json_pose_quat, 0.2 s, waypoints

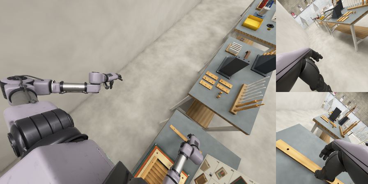R 456 -323 40, 2 0 -100, 100 -4 2, 40, tips 15 19 125, 23 74 125, 5 74 125, -11 40 66, -27 38 59. L 361 437 260, 0 0 -100, -100 0 0, 96, tips 15 12 123, 26 -105 124, 5 -106 125, -16 -106 122, -40 -102 103. Base. Camera 204 40 954, 30 27 -92, 67 -74 0
{"right": {"position": [0.456, -0.323, 0.040], "rotation": [0.005, 0.723, 0.691, 0.006], "gripper": 0.040, "thumb": [0.015, 0.019, 0.125], "index": [0.023, 0.074, 0.125], "middle": [0.005, 0.074, 0.125], "ring": [-0.011, 0.040, 0.066], "little": [-0.027, 0.038, 0.059]}, "left": {"position": [0.361, 0.437, 0.260], "rotation": [0.000, -0.707, 0.707, 0.000], "gripper": 0.096, "thumb": [0.015, 0.012, 0.123], "index": [0.026, -0.105, 0.124], "middle": [0.005, -0.106, 0.125], "ring": [-0.016, -0.106, 0.122], "little": [-0.040, -0.102, 0.103]}, "base": [0.000, 0.000, 0.000]}

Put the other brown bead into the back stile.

{"right": {"position": [0.456, -0.323, 0.032], "gripper": 0.041, "index": [0.023, 0.075, 0.125], "ring": [-0.011, 0.041, 0.067]}}
